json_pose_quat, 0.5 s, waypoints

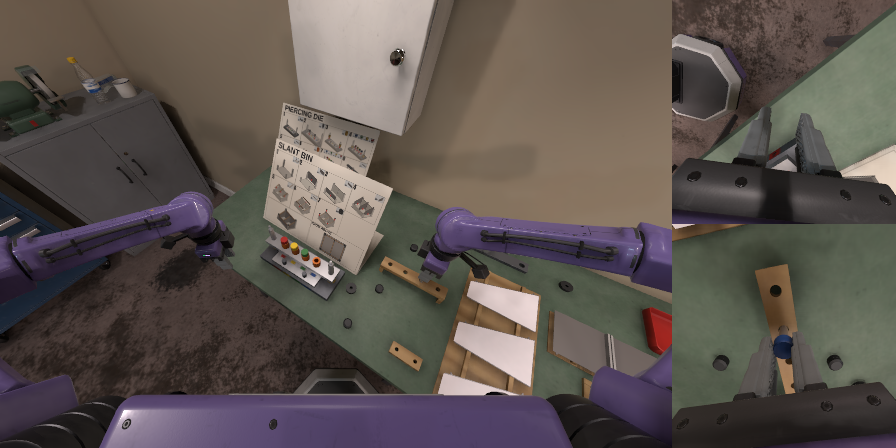R 408 -252 94, 0 0 -100, -84 54 0, 21. L 445 312 102, 1 0 -100, 99 13 1, 29. Base. Head 0 52. Camera 125 0 677, 62 0 -79, 0 -100 0
{"right": {"position": [0.408, -0.252, 0.094], "rotation": [0.003, -0.480, 0.877, 0.001], "gripper": 0.021}, "left": {"position": [0.445, 0.312, 0.102], "rotation": [0.002, 0.660, 0.751, 0.002], "gripper": 0.029}, "base": [0.000, 0.000, 0.000], "head": [0.001, 0.906]}

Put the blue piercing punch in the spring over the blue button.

{"right": {"position": [0.451, -0.069, 0.140], "rotation": [0.002, -0.288, 0.958, 0.001], "gripper": 0.000}, "left": {"rotation": [0.001, 0.660, 0.751, 0.002]}}
